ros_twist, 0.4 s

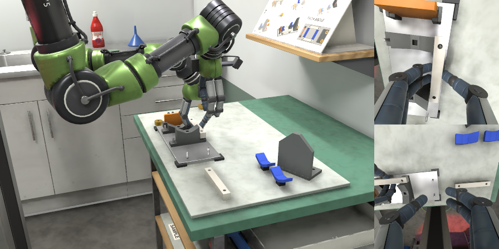R 460 -58 162, 0 0 -100, 0 -100 0, 33, tips 0 -26 145, 12 24 147, -12 25 147. L 475 102 52, -5 1 -100, 100 1 -5, 12, tips 0 15 144, 12 -14 146, -12 -14 146. Base. Camera 149 -922 487, 26 89 -37, 96 -29 -3

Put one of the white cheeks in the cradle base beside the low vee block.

right_twist: {linear: {x: 0.000, y: 0.000, z: 0.000}, angular: {x: 0.00, y: 0.00, z: 0.00}}
right_gripper: {position: 0.033}
right_thumb: {thumb_x: 0.000, thumb_y: 0.000, thumb_z: 0.000}
right_index: {index_x: 0.000, index_y: 0.000, index_z: 0.000}
right_middle: {middle_x: 0.000, middle_y: 0.000, middle_z: 0.000}
left_twist: {linear: {x: 0.000, y: 0.000, z: -0.007}, angular: {x: 0.00, y: 0.00, z: 0.00}}
left_gripper: {position: 0.000}
left_thumb: {thumb_x: 0.000, thumb_y: 0.000, thumb_z: 0.000}
left_index: {index_x: 0.000, index_y: 0.000, index_z: 0.000}
left_middle: {middle_x: 0.000, middle_y: 0.000, middle_z: 0.000}
cmd_vel: {linear: {x: 0.000, y: 0.000}, angular: {z: 0.000}}
